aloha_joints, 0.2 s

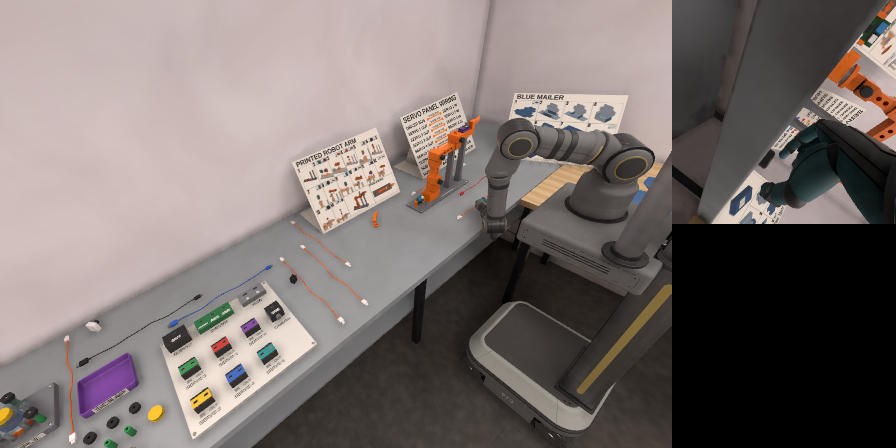R joints -41 69 -5 118 90 -74 -74, 370 -34 25, 0 -97 -25, 100 0 0, 22, tips 13 15 104, 13 64 105, 6 36 62. Torso joints 584. Base. Camera -98 996 785, 66 -42 -62, -61 -79 -11
[-0.723, 1.212, -0.083, 2.063, 1.564, -1.291, -1.285, 0.28, 0.013, 0.015, 0.104, 0.013, 0.064, 0.105, 0.006, 0.036, 0.062, 0.584, 0.000, 0.000, 0.000]

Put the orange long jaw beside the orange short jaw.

[-0.725, 1.147, -0.087, 2.115, 1.563, -1.291, -1.299, 0.29, 0.013, 0.014, 0.104, 0.013, 0.064, 0.105, 0.006, 0.037, 0.061, 0.584, 0.000, 0.000, 0.000]
